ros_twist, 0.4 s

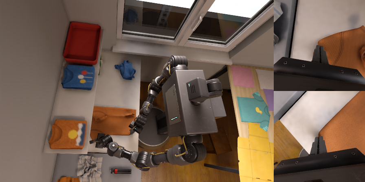R 322 102 21, 30 37 -88, 78 -62 0, 3. L 626 144 26, 44 -8 -90, -19 -98 0, 2. Base. Camera 489 202 1434, -16 -32 -93, -99 8 14

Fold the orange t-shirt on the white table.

right_twist: {linear: {x: -0.003, y: -0.018, z: 0.041}, angular: {x: 0.08, y: -0.06, z: 0.02}}
right_gripper: {position: 0.000}
left_twist: {linear: {x: -0.005, y: -0.049, z: 0.094}, angular: {x: -0.02, y: -0.05, z: -0.09}}
left_gripper: {position: 0.000}
cmd_vel: {linear: {x: 0.000, y: 0.000}, angular: {z: 0.000}}
